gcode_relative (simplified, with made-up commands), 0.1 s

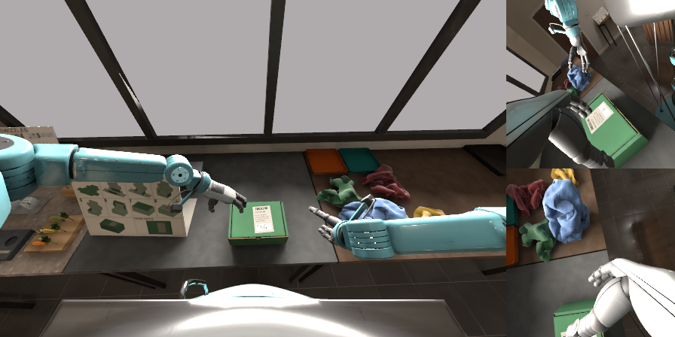R 331 -215 1073, 74 40 -54, -31 -51 -80, 83, tips 15 -2 124, 21 95 126, 4 96 125. L 371 89 1072, 1 -1 -100, -3 100 -1, 84, tips 14 3 124, 21 -95 125, 4 -96 125. Base. Head 0 49. Camera 94 0 1599, 66 0 -75, 0 -100 0

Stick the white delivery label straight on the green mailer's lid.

T1 G91 G1 X0.0 Y0.0 Z0.0 A0.0 B0.0 C0.0 S82.3
T2 G91 G1 X-0.4 Y2.2 Z0.4 A0.0 B0.0 C0.0 S83.8
